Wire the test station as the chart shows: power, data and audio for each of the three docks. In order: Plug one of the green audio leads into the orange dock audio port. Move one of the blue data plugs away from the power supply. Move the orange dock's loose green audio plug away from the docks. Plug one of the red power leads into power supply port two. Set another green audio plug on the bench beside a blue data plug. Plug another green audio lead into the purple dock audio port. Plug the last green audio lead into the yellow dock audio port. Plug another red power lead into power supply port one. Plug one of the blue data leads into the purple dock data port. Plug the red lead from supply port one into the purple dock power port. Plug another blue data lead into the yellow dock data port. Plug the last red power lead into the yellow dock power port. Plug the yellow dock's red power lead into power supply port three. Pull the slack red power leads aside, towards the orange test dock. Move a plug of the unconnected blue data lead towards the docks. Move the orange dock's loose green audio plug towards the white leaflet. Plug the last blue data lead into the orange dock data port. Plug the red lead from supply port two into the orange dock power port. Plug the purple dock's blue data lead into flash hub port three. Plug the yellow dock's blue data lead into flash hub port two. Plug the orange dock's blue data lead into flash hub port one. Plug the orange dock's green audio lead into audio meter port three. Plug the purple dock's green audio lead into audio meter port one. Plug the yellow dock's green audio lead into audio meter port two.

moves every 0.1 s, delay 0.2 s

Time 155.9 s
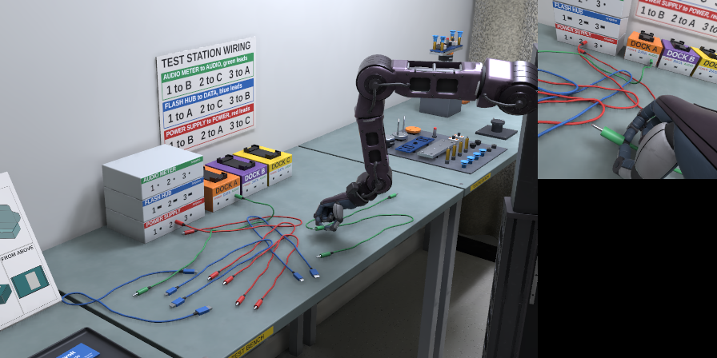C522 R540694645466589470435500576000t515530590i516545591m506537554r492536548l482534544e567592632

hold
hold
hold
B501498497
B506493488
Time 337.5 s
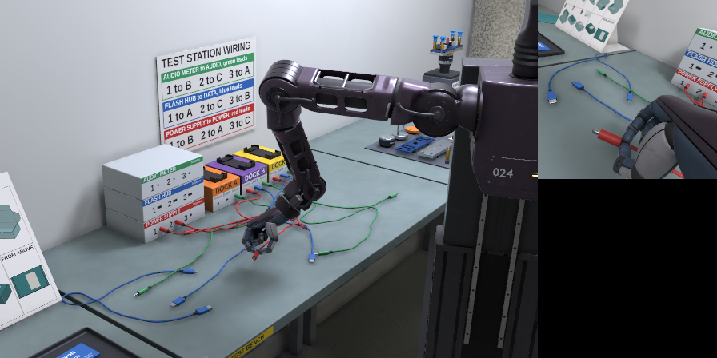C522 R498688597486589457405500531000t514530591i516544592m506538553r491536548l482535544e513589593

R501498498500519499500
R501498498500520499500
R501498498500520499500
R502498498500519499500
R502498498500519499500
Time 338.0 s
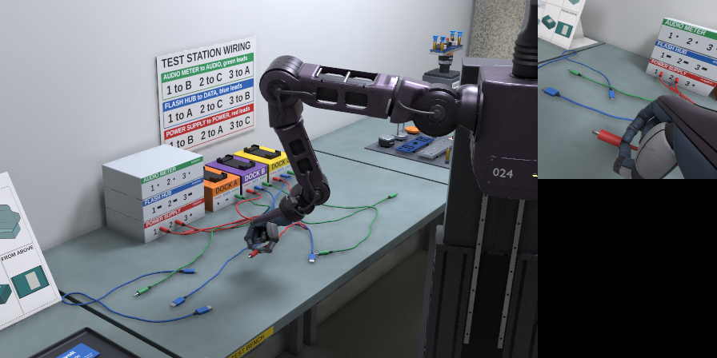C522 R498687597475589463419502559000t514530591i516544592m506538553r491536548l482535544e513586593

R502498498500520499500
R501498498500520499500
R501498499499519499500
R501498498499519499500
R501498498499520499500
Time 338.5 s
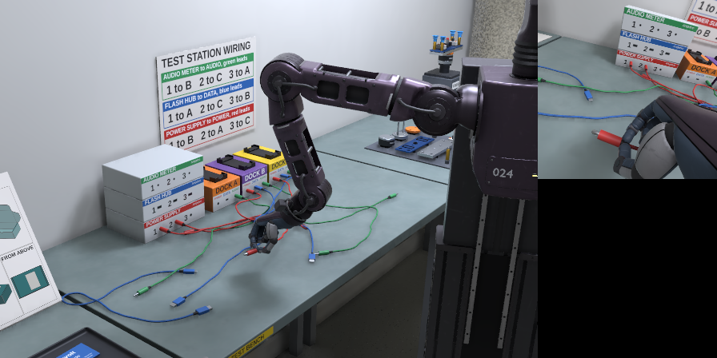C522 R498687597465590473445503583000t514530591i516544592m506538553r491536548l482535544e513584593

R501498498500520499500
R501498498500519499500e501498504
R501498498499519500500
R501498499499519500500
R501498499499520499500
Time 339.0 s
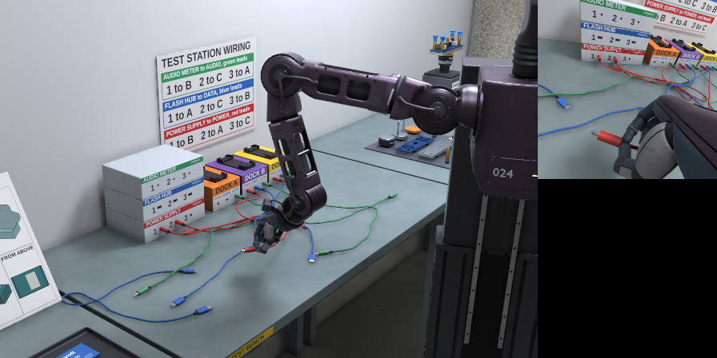C522 R498686596459590485476505597000t514530591i516544592m506538553r491536548l482535544e514583594

R501497497499520499500
R501497497499520500500
R501498499500519500500
R500498499499519500500
R500498498499519500500
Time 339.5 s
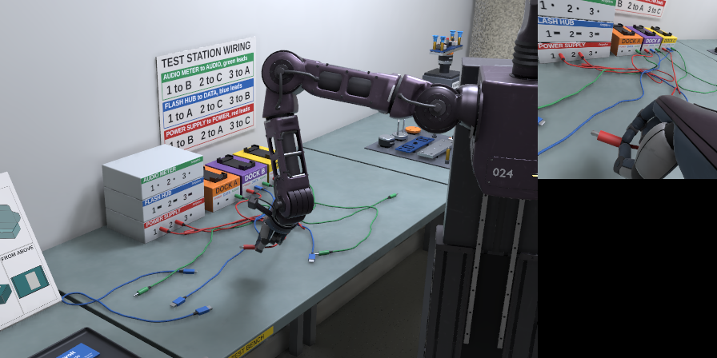C522 R498685596457590498512508599000t514530591i516544592m506538553r491536548l482535544e514583594

R501498498499519500500
R501498498499519500500
R500498498499520500500
R500498498499519500500
R501498498499517500500
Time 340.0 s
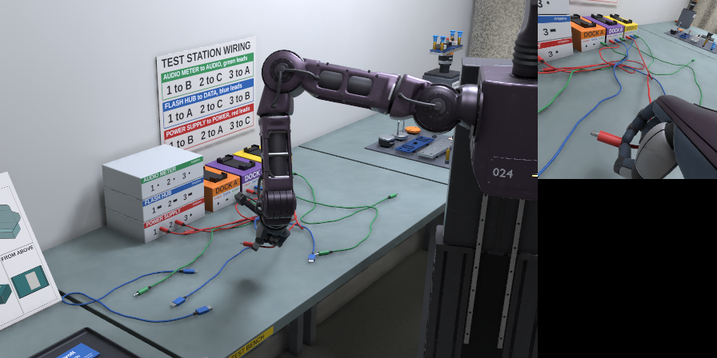C522 R498684596458590511544509589000t514530591i516544592m506538553r491536548l482535544e514583594

R501498499499513500500
R501499499500509500500
hold
R501499499500502500500
R500499499
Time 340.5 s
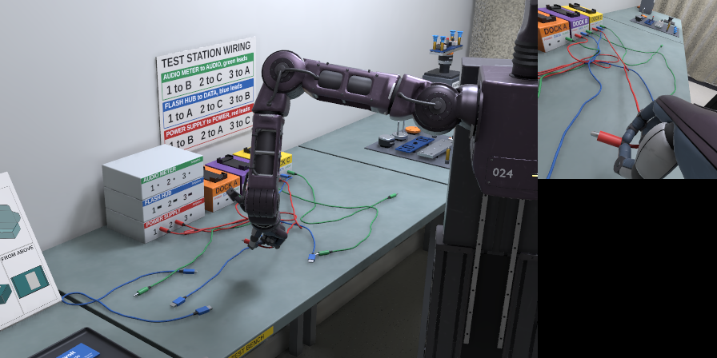C522 R498683596463591520566511574000t514530591i516544592m506538553r491536548l482535544e514584594

hold
hold
B501499498
B505493488
B512483473
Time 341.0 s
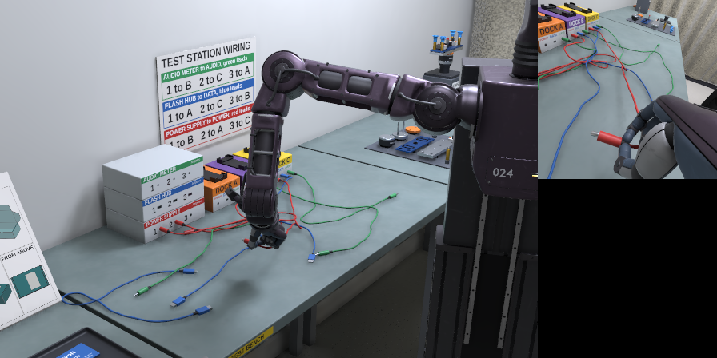C522 R498683596463591521567511573000t514530591i516544592m506538553r491536548l482535544e514584594

B518473457
B523465445
B527460437
B528457432
B528457431
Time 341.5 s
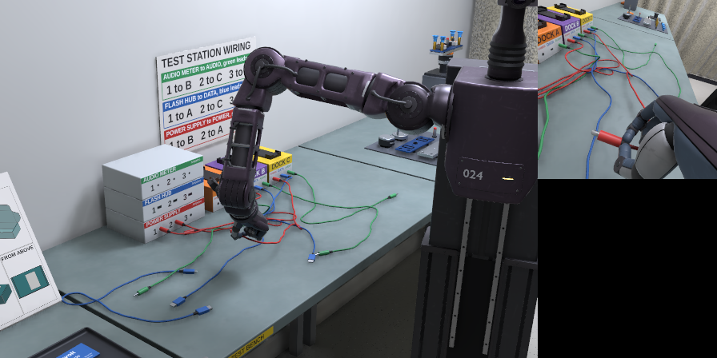C522 R487683610467591526577511563000t514530591i516544592m506538553r491536548l482535544e504584604

B527459434
B524464442
B520470452
B514479466
B508489482
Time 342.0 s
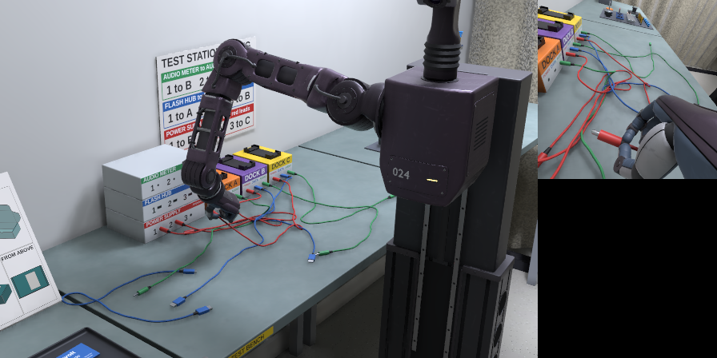C522 R473684637474591533590510542000t514530591i516544592m506538553r491536548l482535544e488584627

hold
hold
hold
hold
R499501500
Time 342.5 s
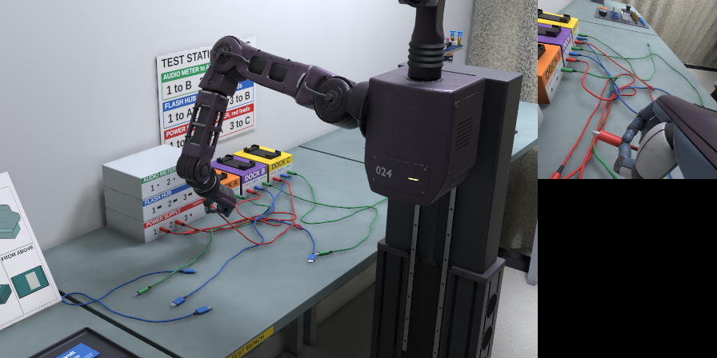C522 R472683642475591535592511538000t514530591i516544592m506538553r491536548l482535544e485583634

hold
hold
hold
hold
hold
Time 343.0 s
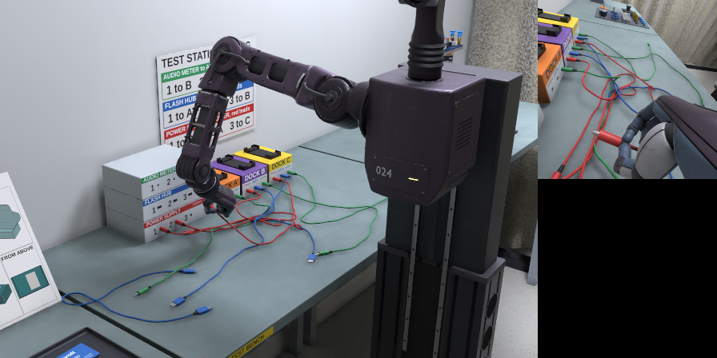C522 R472683642475591534592511538000t514530591i516544592m506538553r491536548l482535544e485584634

R501500501500498500500
R501500502500496500500
R501500505500493500500
R501501509500490500500
R502502512500486500500
R502502514501483500500
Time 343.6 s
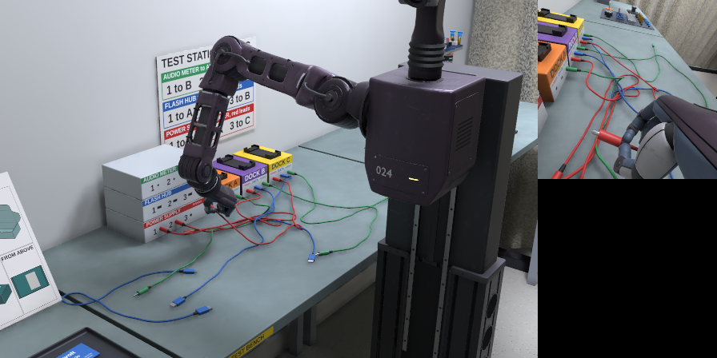C522 R472684643474591533590511543000t514530591i516544592m506538553r491536548l482535544e485583634

R501503515501482500500
R500505515500484500500
R498509515500487500500
R495512514500490500500
R492516512500493500500t501506497i501494497
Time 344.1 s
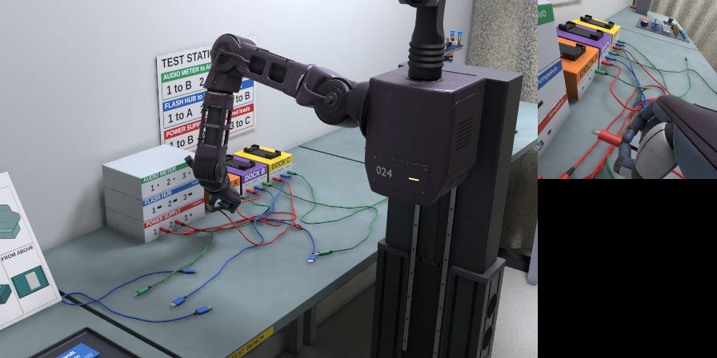C522 R472686651466591525575510566000t514530591i516544592m506538553r491536548l482535544e486582634

R490518510t501507496i501493496l500500499
R490518509t501508496r500500499
R492515506t502509495i502492495
R494511504t502510495i502491494
R496507502i502492495m500500499
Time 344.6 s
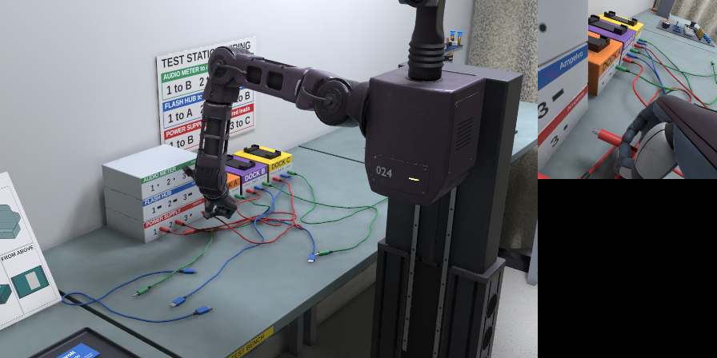C522 R468694657464591521567510573000t514530591i516544592m506538553r491536548l482535543e484589633

Rt501506497i501495497
hold
hold
Rm500500501
hold
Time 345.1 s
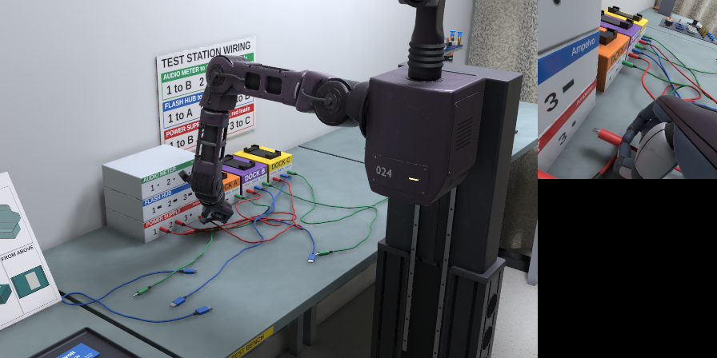C522 R466698659463591521567510573000t514531591i516544592m506538552r492536547l481535543e483592632

R498500501500499500500
R496501503499499499500
R494501505499499499500
R493501506499499499500
R492501506499499499500
R494500505
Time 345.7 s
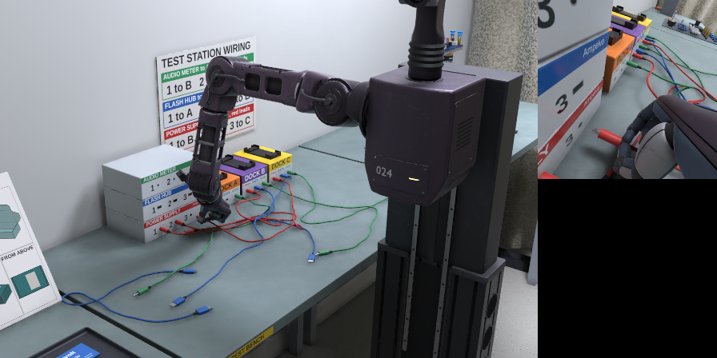C522 R464698660464591520567510574000t514531591i516544592m506538553r492536547l481535543e483593632

R495499503
R496499503
R497500501
R497499501
Ri501494496
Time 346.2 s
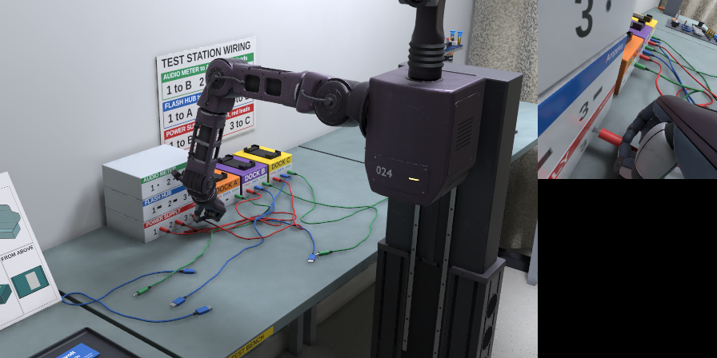C522 R461698663465592518566511574000t514531591i516544592m506538553r492536547l481535543e483594632

Rt501508497i501493496
Rt502509496i502492495
Rt502510495i502491494m500500499
Rt502510494i502490493
Rt502515491i503486490
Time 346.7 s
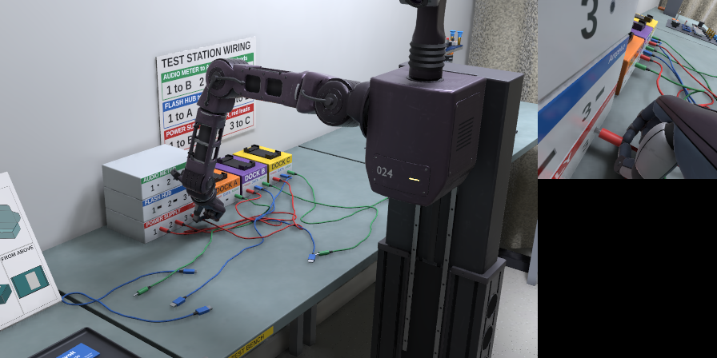C522 R460698663465592518566511574000t514531591i516544592m506538553r492536547l481535543e482594632

R499499501t503516490i504485489
R498499501i503485489
R498499502
R496498503
R494498504
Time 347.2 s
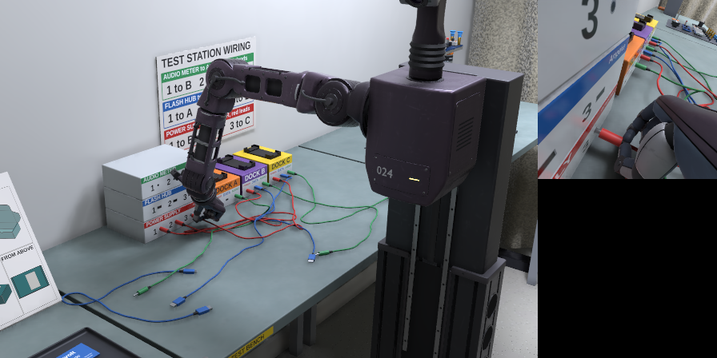C522 R460698663465592518566511574000t514531591i516544592m506538552r492536547l481535543e482594632

R493499504
R492499504
R491499505
R491498505
hold
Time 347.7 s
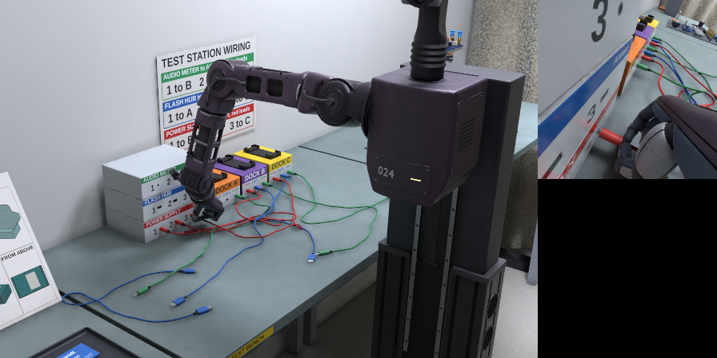C522 R459698664465592518566511574000t514531590i516544592m506538552r492536547l481535543e482595631

hold
R495499502
R496499501t503513492i503487491
R499499500t502512493i502488492
R502499499t502511494i502489493
R503499498
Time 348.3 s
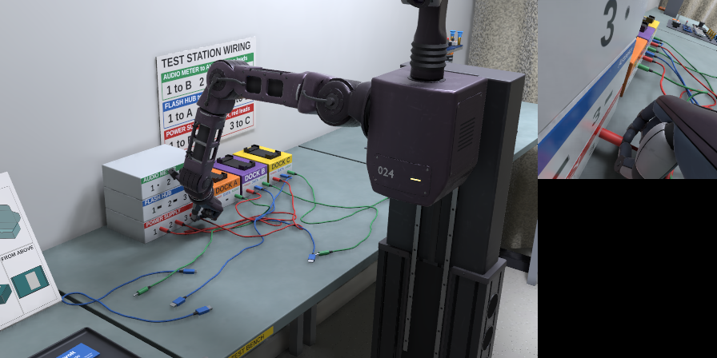C522 R459698664465592518566511574000t514531590i516544592m506538552r492536547l481535543e482595631

R503499497t502510495i502490494
R503499497t501507497i501493496
Rt501506497i501494497
Rt501507496i501493496
Rt500508496i500492495
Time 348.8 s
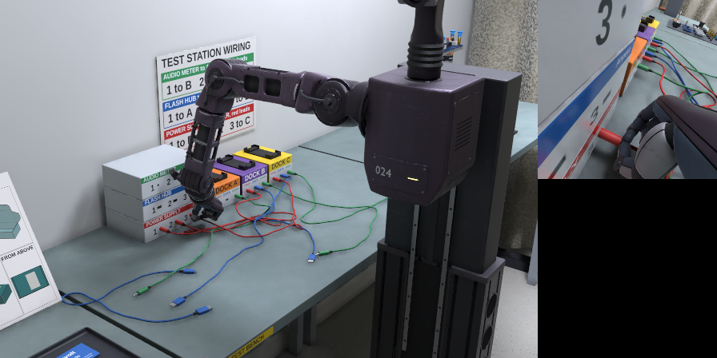C522 R459698664465592518566511574000t515531591i516544592m506538552r492536547l481535543e482594632

Rt500509495i501491494
R501499499
hold
hold
hold
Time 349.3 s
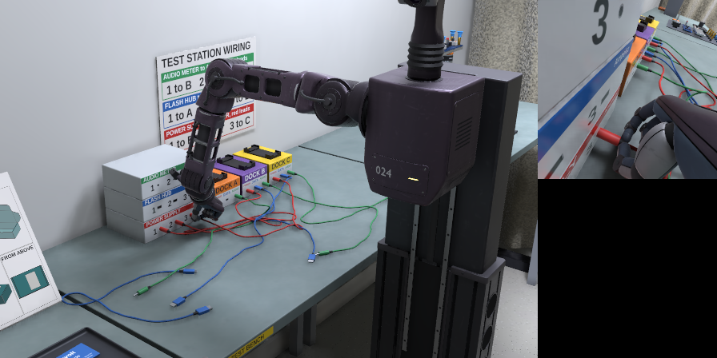C522 R460698664465592518566511574000t515531591i517544592m506538552r492536547l481535543e482594632

R501499498m500500501
R502499498t500504497i500496496m499499504r500500501l500500501
Rt500498499i499504498m499499505r500498506l501498505
Rt500495499i499509499m500499507r500498507
Rt499495500i498510500m500500505r500499506l500499503
Ri498507501m500500505r500500504l500500501
Ri499502501r500500502l500500501
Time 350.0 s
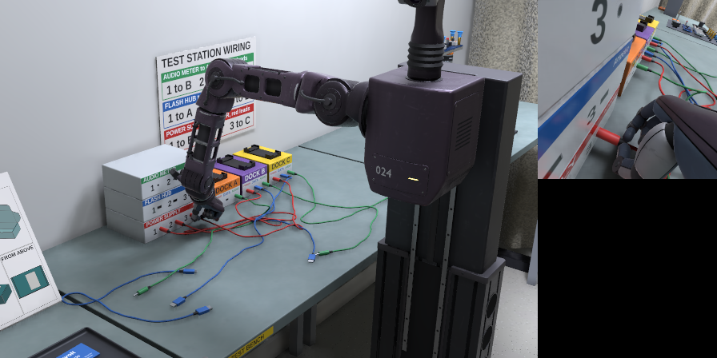C522 R460698663465592518566511574000t515529590i516547591m505537558r492534552l482533547e482594632

hold
Ri500499500l500500501
Rl500500501
Rl500500501
R501499499
Rl501500501
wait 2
R502496498
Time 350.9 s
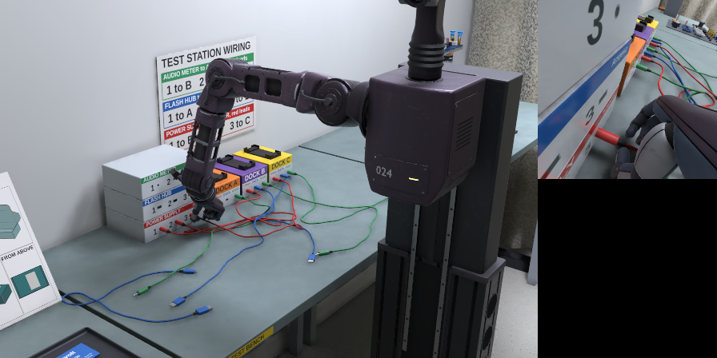C522 R460698664465592518566511574007t514525590i515554592m505537562r492534556l482533550e482594632

R503492497
R507484494
R510478490
R514473488
R516473487
R513479489
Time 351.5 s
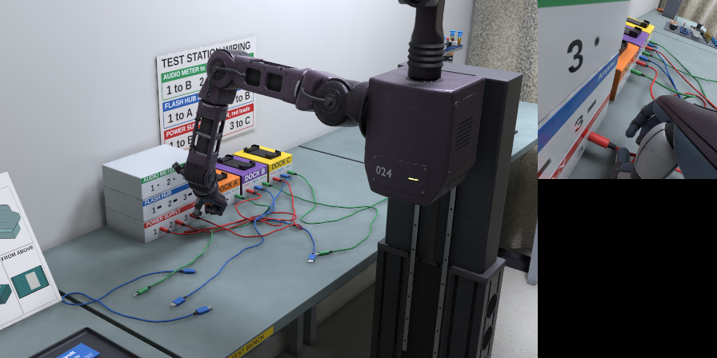C522 R462692661465592518566511574007t514525590i515554592m505537562r492534556l482533550e484588633

R509486492
R505493496
hold
hold
hold
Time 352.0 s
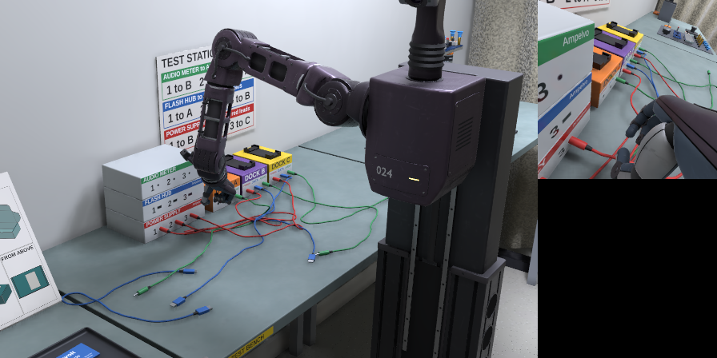C522 R468683657464592518566511574007t514525590i515554592m505537562r492534556l482533550e486578633

hold
B499500500
hold
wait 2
R500499498
hold
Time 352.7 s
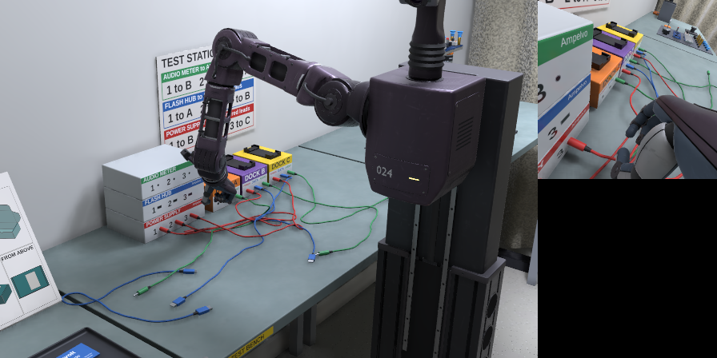C522 R468683658465592518566511574007t514525590i515554592m505537562r492534556l482533550e487578633

hold
hold
R501500499500498500500
R502500500501496500500
R503500500501492500500
R503501501501489500500
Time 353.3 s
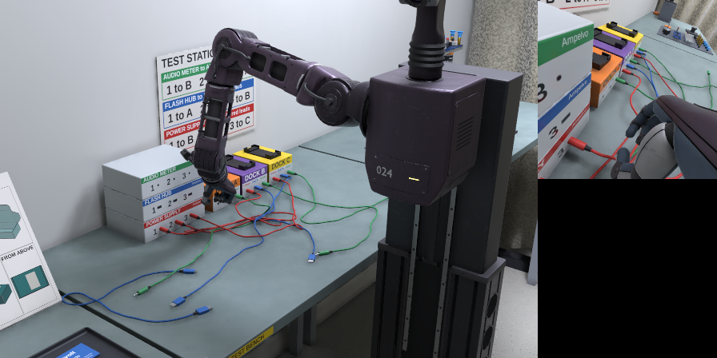C522 R468683657465592518565511575007t514525590i515554592m505537562r492534556l482533550e487578633

R504501502501485500500
R505501502502482500500
R505501503502481500500
R505502502502481500500
R505502502502481500500
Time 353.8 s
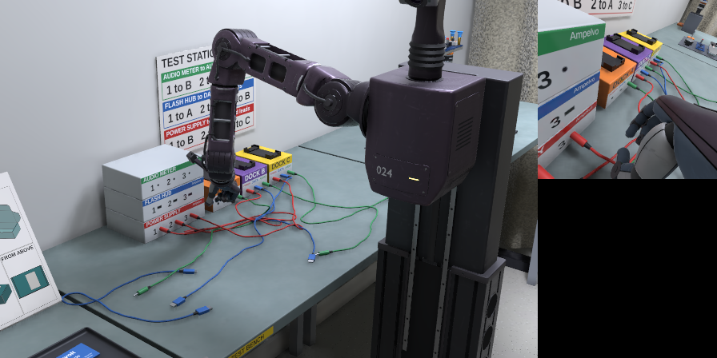C522 R469684658461591512547509588007t514525590i515554592m505537562r492534556l482533550e487578633

R505502502502480500500
R505502502502480500500
R505502503502480501500
R505501503502481501500
R505501502502480501500
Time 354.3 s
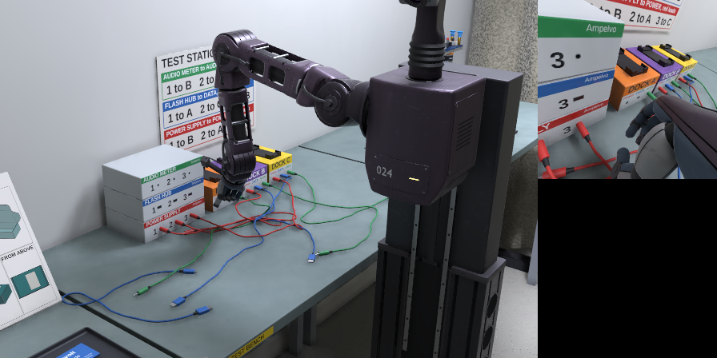C522 R472685660459591501514505599007t514525590i515554592m505537562r492534556l482533550e487579634

R505502502502480501500
R504502502502481501500
R504505503502483501500
R504508502501485501500
R503511501501489501500
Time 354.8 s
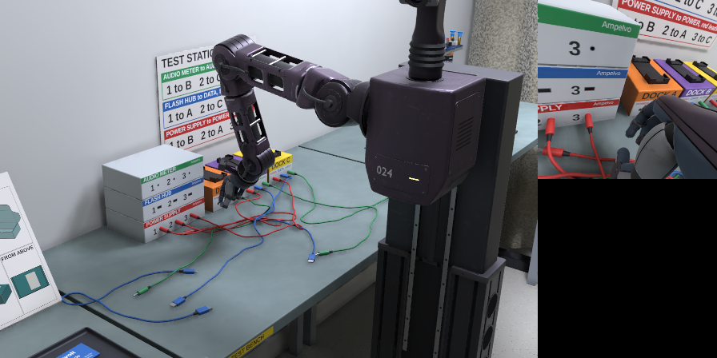C522 R474686661460591490479502598007t514525590i515554592m505537562r492534556l482533550e486583634

R502512500501492501500
R501511499
R501508499500498500500
R500504499
hold
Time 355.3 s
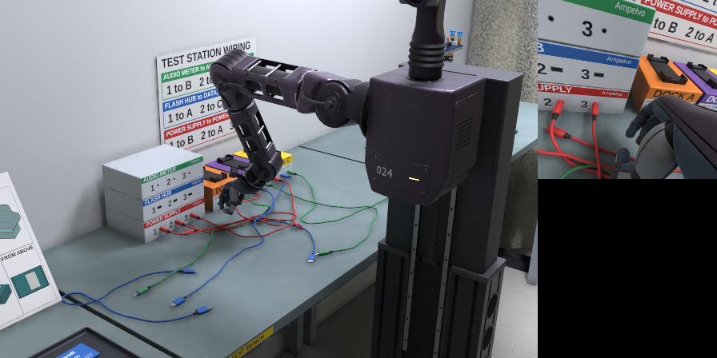C522 R475692662461591484462500592007t514525590i515554592m505537562r492534556l482533550e485592634

R500500499
hold
hold
R497503499
R493507498501499500500
R489513498501498500500
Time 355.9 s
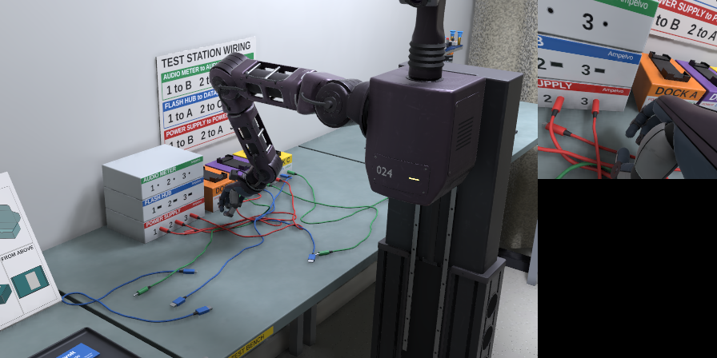C522 R475693662461591483461500592007t514525590i515554592m505537562r492534556l482533550e485593634

R488517497500497500500
R490517497
R494515497
R497511498
R499507498
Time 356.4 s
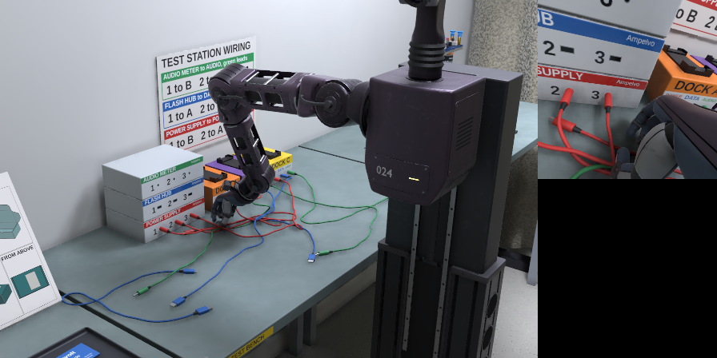C522 R470701662462591482458500591007t514525590i515554592m505537562r492534556l482533550e484599633

R499504498
hold
Rt500500501
hold
R499503498
R499502498t500504501i501495500
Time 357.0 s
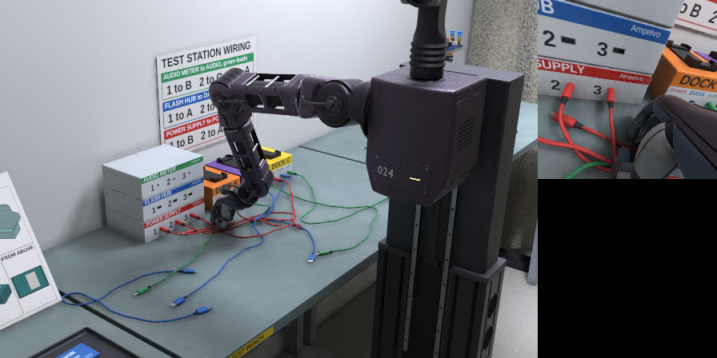C522 R470703662462591482458500591007t515525590i515554592m505537562r492534556l482533550e484602633

R499501498
Ri500495500
R498501499t499499500i500495500
R498500499i500495500
Ri501495500
Ri501495499
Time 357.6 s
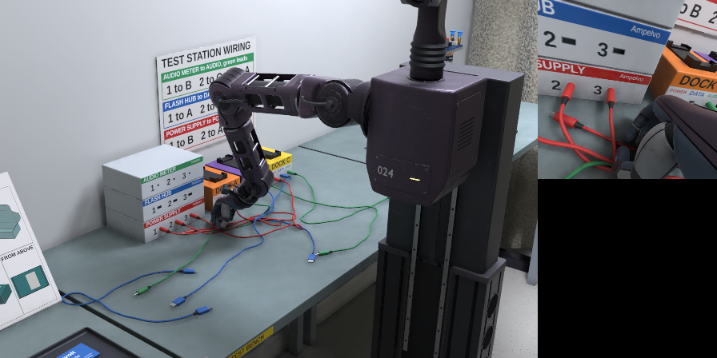C522 R469702661462591482458501591003t515526591i515547592m505537562r492534556l482533550e484602633

Ri501495498
R500500498t500501500i500497499
Rt501504499i500498498m500500499r500500499
Rt501508498i501495497m500500497r500500498l500500498
Rt502512495i502492494r500500497
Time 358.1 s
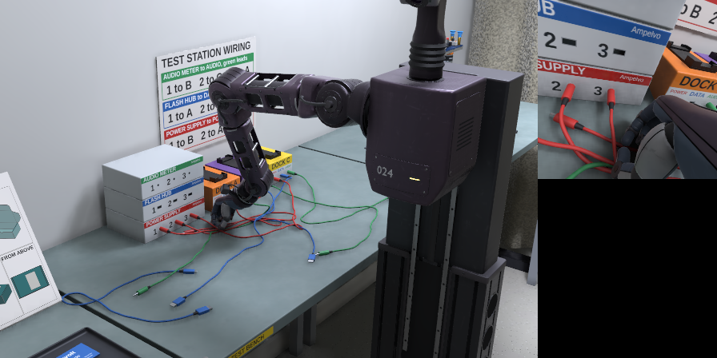C522 R469702661462591482458500591000t514526590i516541591m505537562r492534556l482533550e484602633

Rt502511496i502492495m500500497
Rt502511496i502492495m500500497r500500498l500500498
Rt501510496r500500498
Rt501510496m500500497r500500498l501500498
R500499500t501511495i502491493r500500498l501501498
R501498502m500500498r500500498
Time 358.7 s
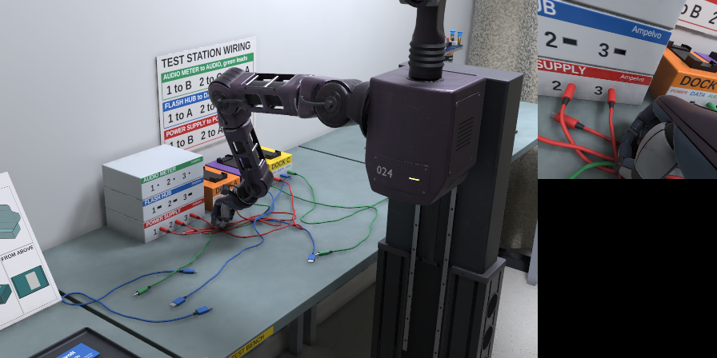C522 R469702661462591482458500591000t514531590i517539590m505537557r492534552l482533547e484602633

R504497506m500500498r500500498l500500498
R507497509m500500498r500500498l500500498
R509498513m500501498r500501498
R511499516l500501499
R512499518m500501499
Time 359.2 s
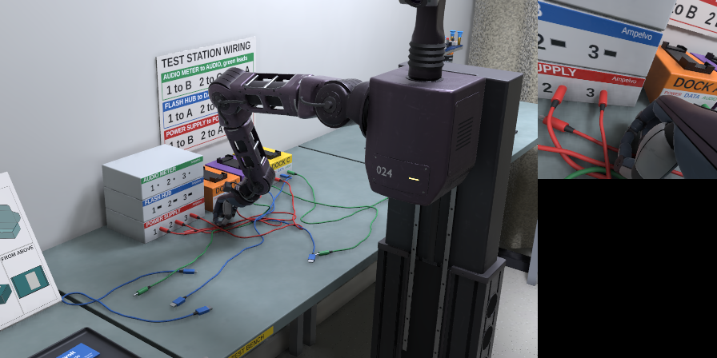C522 R471702664461591482458500591000t514531590i517539591m505537554r492534549l482534544e484602633

R512499519r500501499
R512499518l500501500
R511498518r499501499
R511499518r499501499
R510499516
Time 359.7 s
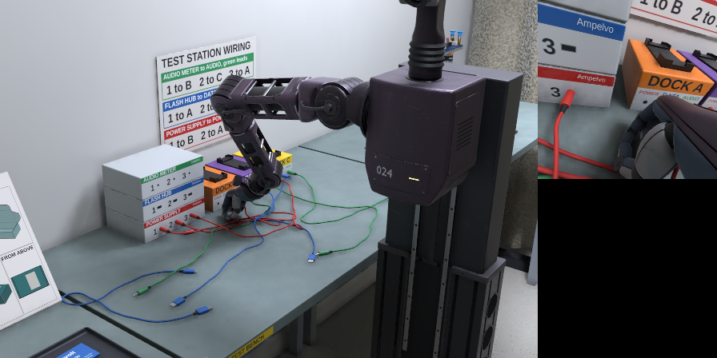C522 R477701674462591482458500591000t514531590i517539591m505538553r492535547l482535543e485606633

R508499512r500501500
R505499508
R503500503
hold
hold
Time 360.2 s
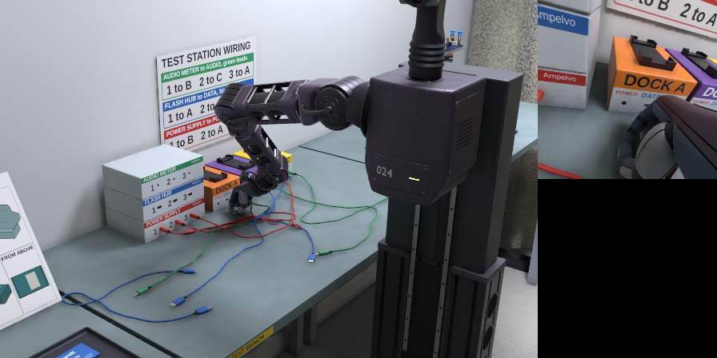C522 R481701681462591482458500591000t514531590i517539591m505538553r491536547l482535543e487611634

hold
R500496499
R500492499
R500487497
R501483495
R500481490500499500500
R500481484
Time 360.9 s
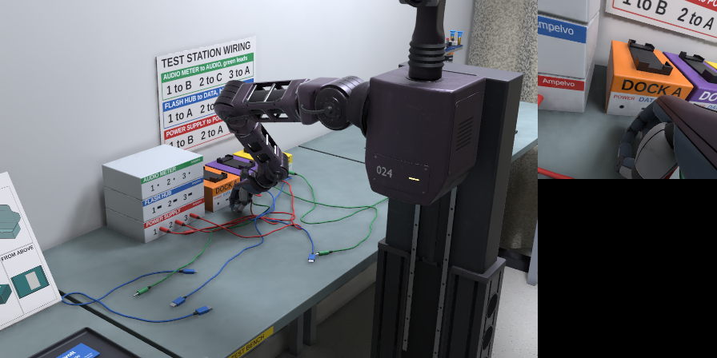C522 R481699681461591483459500591000t514531590i517539591m505538553r491536547l482536543e486609634

R499484477500498500500
R499486472
R499487471500498500500
R499488473500498500500
R499492479
